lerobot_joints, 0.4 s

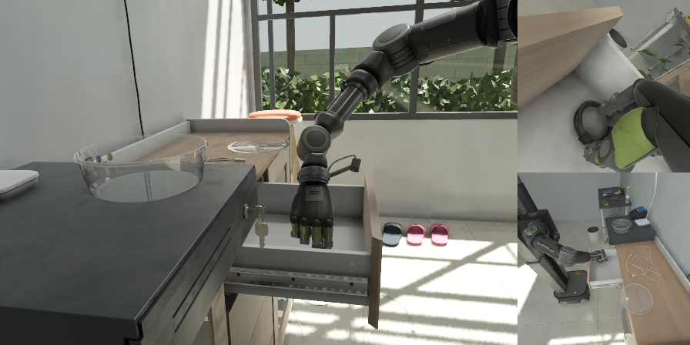R joints 79 38 61 84 -50 -35 -80, 424 -16 42, 0 0 -100, -8 100 0, 37, tips 16 24 113, 26 78 114, 6 77 114, -12 46 63, -26 44 58. Torso joints 703. Camera 377 673 409, 23 -93 -29, -97 -22 -4
{"j1.pos": 78.5, "j2.pos": 38.5, "j3.pos": 61.4, "j4.pos": 84.3, "j5.pos": -49.6, "j6.pos": -35.0, "j7.pos": -79.5, "grip.pos": 45, "thumb_x.pos": 16.0, "thumb_y.pos": 23.9, "thumb_z.pos": 113.0, "index_x.pos": 25.7, "index_y.pos": 78.0, "index_z.pos": 113.9, "middle_x.pos": 6.4, "middle_y.pos": 77.2, "middle_z.pos": 113.8, "ring_x.pos": -12.1, "ring_y.pos": 46.3, "ring_z.pos": 63.4, "little_x.pos": -26.0, "little_y.pos": 43.8, "little_z.pos": 58.1, "t1.pos": 702.6}

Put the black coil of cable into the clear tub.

{"j1.pos": 75.8, "j2.pos": 37.0, "j3.pos": 62.0, "j4.pos": 81.3, "j5.pos": -48.8, "j6.pos": -34.5, "j7.pos": -81.9, "grip.pos": 49, "thumb_x.pos": 15.8, "thumb_y.pos": 21.5, "thumb_z.pos": 113.3, "index_x.pos": 25.6, "index_y.pos": 78.4, "index_z.pos": 113.9, "middle_x.pos": 6.4, "middle_y.pos": 78.6, "middle_z.pos": 113.9, "ring_x.pos": -12.1, "ring_y.pos": 46.4, "ring_z.pos": 63.8, "little_x.pos": -25.9, "little_y.pos": 43.9, "little_z.pos": 58.6, "t1.pos": 702.6}
